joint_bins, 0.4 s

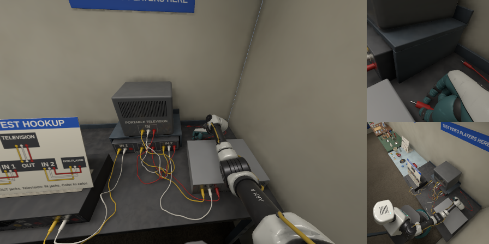R joints 52 23 49 51 -78 -20, 629 -337 28, -14 41 -90, 97 23 -5, 0, tips 15 37 124, 16 59 125, 6 45 62, -10 43 56, -22 42 51. Torso joints 312. Base. Head -21 32. Camera 106 -37 628, 75 -31 -58, -36 -93 2

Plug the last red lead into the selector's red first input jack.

130 136 126 151 123 134 0 128 128 128 128 128 128 128 127 129 128 128 129 128 127 129 128 128 128 128 128 128
